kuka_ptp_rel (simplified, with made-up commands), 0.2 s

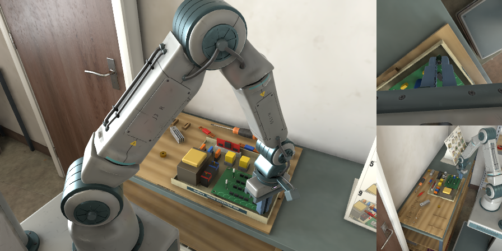R joints 45 33 8 122 -9 26 -92, 387 -260 42, 0 0 -100, -88 47 0, 8. Torso joints 555. Base. Camera -158 -390 702, 67 47 -57, 56 -83 -2

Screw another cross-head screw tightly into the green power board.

PTP_REL {A1 -4.75, A2 -0.18, A3 -5.79, A4 0.10, A5 7.76, A6 -0.38, A7 18.19}
GRIP(0.4)
